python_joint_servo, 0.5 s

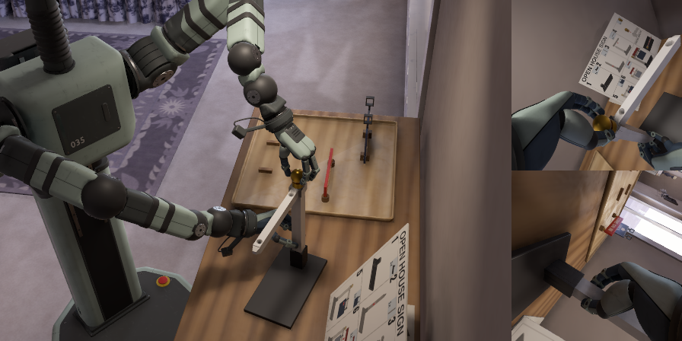R joints 81 -21 40 62 -19 24 -142, 502 278 835, 84 34 -42, -37 93 0, 19, tips 13 23 105, 20 54 105, 5 54 106, -9 36 47. L joints 147 43 37 117 56 6 -13, 508 276 1042, 0 0 -100, -97 -22 1, 28, tips 15 -19 105, 21 -58 106, 5 -60 106, -8 -34 48. Torso joints 739. Base. Camera 1237 -424 1918, -59 48 -65, 66 75 -5
right.servo_j([1.406, -0.362, 0.698, 1.083, -0.330, 0.410, -2.473])
right.gripper.move(0.019)
right.move_thumb(0.013, 0.023, 0.105)
right.move_index(0.020, 0.054, 0.105)
right.move_middle(0.005, 0.054, 0.106)
right.move_ring(-0.009, 0.036, 0.047)
left.servo_j([2.565, 0.753, 0.642, 2.050, 0.978, 0.103, -0.227])
left.gripper.move(0.028)
left.move_thumb(0.015, -0.019, 0.105)
left.move_index(0.021, -0.058, 0.106)
left.move_middle(0.005, -0.060, 0.106)
left.move_ring(-0.008, -0.034, 0.048)
torso.move(0.739)
base.move(0.000, 0.000, 0.000)

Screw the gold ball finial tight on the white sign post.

right.servo_j([1.407, -0.361, 0.698, 1.083, -0.330, 0.411, -2.472])
right.gripper.move(0.004)
right.move_thumb(0.014, 0.038, 0.101)
right.move_index(0.019, 0.044, 0.103)
right.move_middle(0.005, 0.046, 0.103)
left.servo_j([2.560, 0.725, 0.647, 2.048, 1.005, 0.102, -0.158])
left.gripper.move(0.035)
left.move_thumb(0.013, -0.018, 0.104)
left.move_index(0.020, -0.063, 0.105)
left.move_middle(0.005, -0.063, 0.105)
left.move_ring(-0.008, -0.034, 0.055)
